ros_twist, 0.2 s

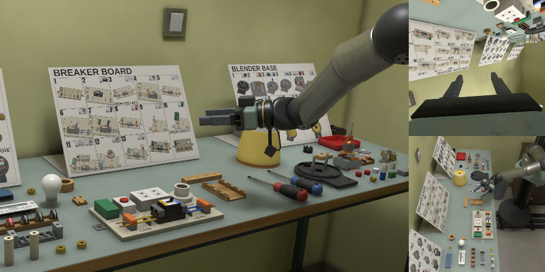R 656 -89 210, 97 -13 -18, 13 99 -1, 66. Camera 601 1122 500, 5 -96 -27, -99 -7 9

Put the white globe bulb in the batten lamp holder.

twist: {linear: {x: 0.179, y: 0.085, z: 0.046}, angular: {x: 0.00, y: 0.11, z: 0.27}}
gripper: {position: 0.066}
